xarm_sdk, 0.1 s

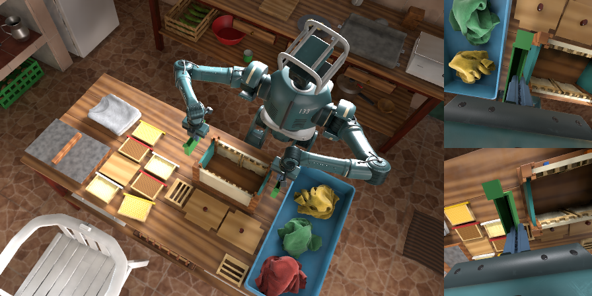R 387 -317 280, 0 0 -100, 0 100 0, 2. L 373 97 279, 0 -1 -100, 0 -100 1, 2. Base. Camera 1019 79 1548, -45 -19 -88, -48 87 6
right.set_servo_cartesian([387.0, -317.1, 279.6, 179.7, -0.2, 179.8])
right.set_gripper_position(18)
left.set_servo_cartesian([372.7, 97.4, 278.8, 179.5, 0.1, 0.1])
left.set_gripper_position(18)
base.move(0.0, 0.0, 0.0)

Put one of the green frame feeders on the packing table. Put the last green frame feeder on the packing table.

right.set_servo_cartesian([389.9, -341.6, 252.6, 180.1, -0.2, 179.8])
right.set_gripper_position(20)
left.set_servo_cartesian([372.0, 121.4, 251.8, 179.8, 0.3, 0.1])
left.set_gripper_position(24)
base.move(0.0, -0.2, 0.0)
